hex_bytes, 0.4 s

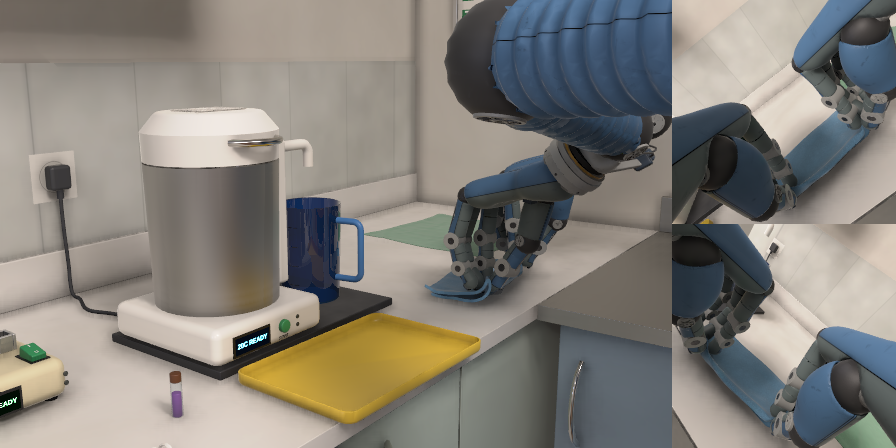R 321 329 1290, -19 98 11, -94 -21 26, 0, tips 26 58 199, 37 79 199, 7 81 199, -22 80 194. L 241 329 1139, -19 98 11, 71 21 -67, 0, tips 26 -63 199, 38 -87 201, 7 -85 200, -22 -80 193. Camera 371, 0 21 98, 100 1 0

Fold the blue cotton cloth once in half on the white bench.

8047BD81580C7F4803FFF8008008008008008008008008008008008008138418157FD800818FFF800800800800800800800800800800800800
